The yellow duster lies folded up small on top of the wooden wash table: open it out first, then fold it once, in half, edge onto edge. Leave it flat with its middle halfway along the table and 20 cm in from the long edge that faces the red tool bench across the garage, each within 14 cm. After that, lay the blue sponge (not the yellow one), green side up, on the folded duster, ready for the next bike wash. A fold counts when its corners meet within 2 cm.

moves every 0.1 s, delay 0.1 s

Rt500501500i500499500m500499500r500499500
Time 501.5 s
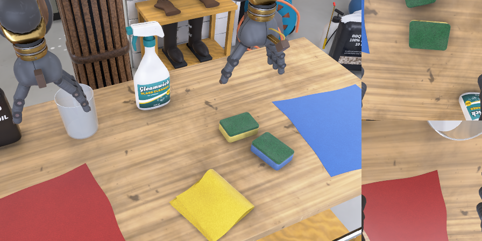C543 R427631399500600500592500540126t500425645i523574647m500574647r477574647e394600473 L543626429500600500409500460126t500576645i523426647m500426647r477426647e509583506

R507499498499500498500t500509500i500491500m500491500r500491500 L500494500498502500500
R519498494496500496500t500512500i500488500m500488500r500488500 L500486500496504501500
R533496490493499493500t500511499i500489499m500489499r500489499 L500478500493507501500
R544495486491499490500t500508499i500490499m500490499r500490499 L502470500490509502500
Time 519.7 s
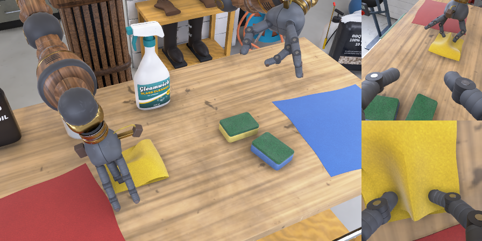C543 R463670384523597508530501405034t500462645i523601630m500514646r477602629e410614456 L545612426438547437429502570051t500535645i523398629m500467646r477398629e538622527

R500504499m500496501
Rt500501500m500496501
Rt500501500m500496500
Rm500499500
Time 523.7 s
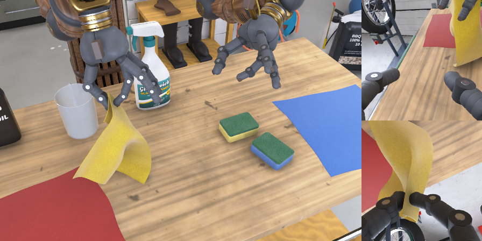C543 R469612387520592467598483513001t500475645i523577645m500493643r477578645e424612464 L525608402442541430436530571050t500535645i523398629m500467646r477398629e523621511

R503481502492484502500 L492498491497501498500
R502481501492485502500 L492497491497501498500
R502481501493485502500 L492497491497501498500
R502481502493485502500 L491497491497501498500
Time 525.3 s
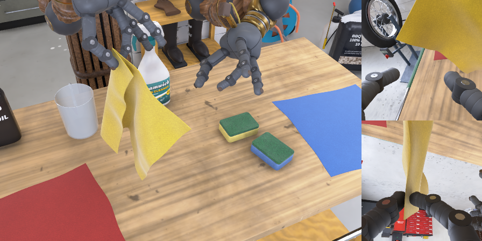C543 R473589388538582457568506573001t500475645i523577645m500494643r477578645e425606461 L516606391443537427442544568050t500535645i523398629m500467646r477398629e515618504

hold
hold
hold
hold
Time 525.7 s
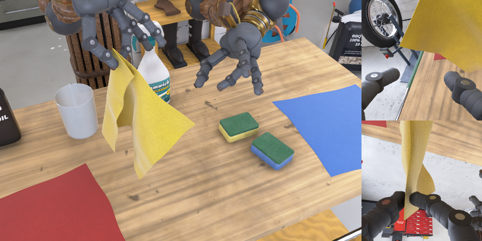C543 R473589388538582457568506573001t500475645i523577645m500494643r477578645e425606461 L516606391443537427442544568050t500535645i523398629m500467646r477398629e515618504

hold
hold
hold
hold
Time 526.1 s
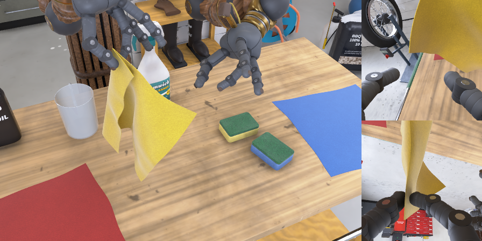C543 R473589388538582457568506573001t500475645i523577645m500494643r477578645e425606461 L516606391443537427442544568050t500535645i523398629m500467646r477398629e515618504

hold
hold
hold
hold
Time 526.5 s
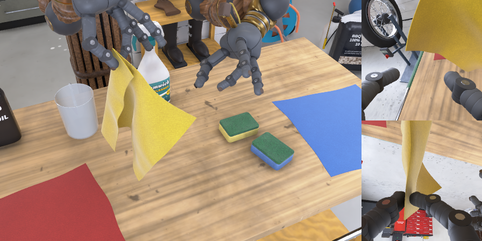C543 R473589388538582457568506573001t500475645i523577645m500494643r477578645e425606461 L516606391443537427442544568050t500535645i523398629m500467646r477398629e515618504

hold
hold
hold
hold
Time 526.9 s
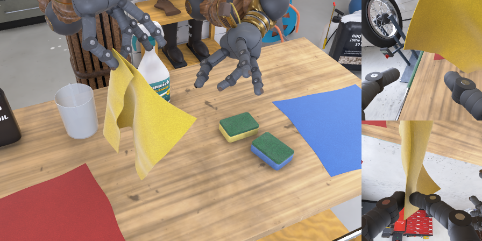C543 R473589388538582457568506573001t500475645i523577645m500494643r477578645e425606461 L516606391443537427442544568050t500535645i523398629m500467646r477398629e515618504

hold
hold
hold
hold
